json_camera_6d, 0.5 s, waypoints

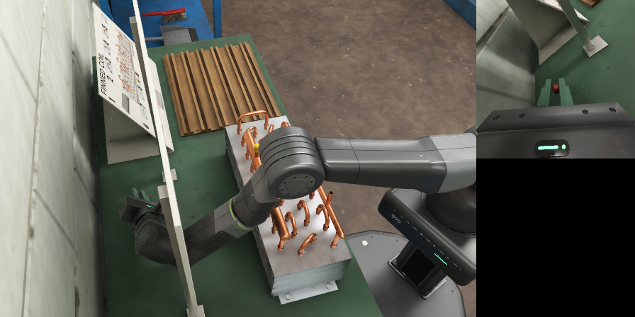R -264 94 1069, -39 -39 83, 80 30 52, 12. Base. Camera 926, 1 -62 -78
{"arm": {"position": [-0.264, 0.094, 1.069], "rotation": [0.450, -0.870, -0.202, 0.803, 0.296, 0.518], "gripper": 0.012}, "base": [0.000, 0.000, 0.000]}

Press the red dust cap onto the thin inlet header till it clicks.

{"arm": {"position": [-0.138, 0.088, 1.070], "rotation": [0.720, -0.577, -0.385, 0.691, 0.649, 0.318], "gripper": 0.000}, "base": [0.000, 0.000, 0.000]}
